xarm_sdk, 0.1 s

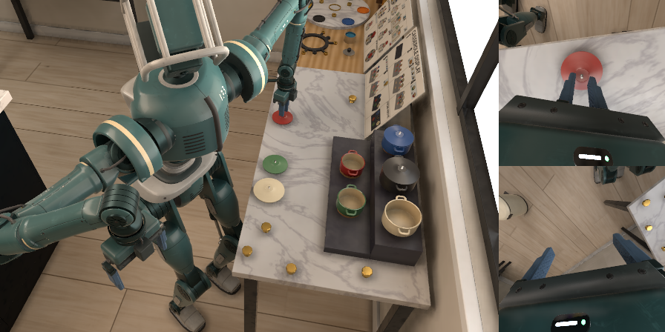R 275 -381 379, 0 0 -100, 0 100 0, 110. L 17 526 44, 0 0 -100, -15 99 0, 24. Base. Camera 737 -598 1216, -41 52 -75, 78 63 1
right.set_servo_cartesian([274.8, -381.3, 379.1, 180.0, 0.0, -180.0])
right.set_gripper_position(850)
left.set_servo_cartesian([16.8, 526.4, 43.6, 179.9, 0.1, -171.4])
left.set_gripper_position(183)
base.move(0.0, 0.0, 0.0)

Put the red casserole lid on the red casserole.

right.set_servo_cartesian([274.9, -381.3, 379.7, 180.0, 0.0, -180.0])
left.set_servo_cartesian([17.1, 525.8, 34.8, 179.9, 0.1, -171.3])
base.move(0.0, -0.2, 0.0)
